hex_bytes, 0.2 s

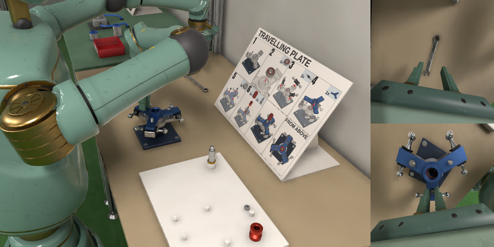R -124 557 932, -1 100 1, -45 0 -89, 12. L 44 546 1246, 0 100 -1, -86 0 -52, 44. Base. Camera 640, 0 56 83, 100 0 0

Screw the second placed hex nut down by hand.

80580980080F802BE3EBE800800800800800800999800800800
